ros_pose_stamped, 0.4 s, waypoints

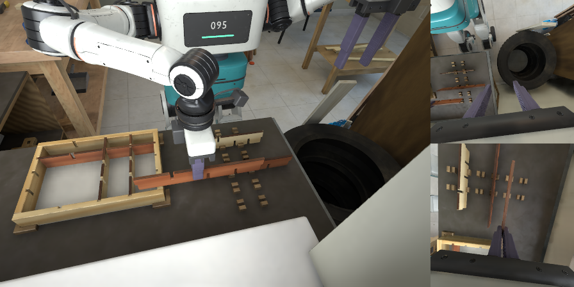R 518 -144 119, 1 0 -100, 100 -4 1, 5. L 403 271 298, 0 -1 -100, -1 100 -1, 63. Base. Camera 823 -205 576, -63 21 -75, 26 96 5
right_pose: {position: {x: 0.5175, y: -0.1436, z: 0.1195}, orientation: {x: 0.721, y: 0.693, z: 0.006, w: 0.003}}
right_gripper: {position: 0.0053}
left_pose: {position: {x: 0.4034, y: 0.2713, z: 0.2983}, orientation: {x: -0.003, y: 1.000, z: -0.003, w: 0.002}}
left_gripper: {position: 0.0629}
base: {forward: 0.0000, left: 0.0000, turn_left: 0.000}

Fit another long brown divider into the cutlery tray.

right_pose: {position: {x: 0.4414, y: -0.2936, z: 0.1188}, orientation: {x: 0.721, y: 0.693, z: 0.001, w: 0.000}}
right_gripper: {position: 0.0003}
left_pose: {position: {x: 0.4032, y: 0.2712, z: 0.2984}, orientation: {x: -0.003, y: 1.000, z: -0.002, w: 0.003}}
base: {forward: -0.0001, left: 0.0000, turn_left: 0.000}
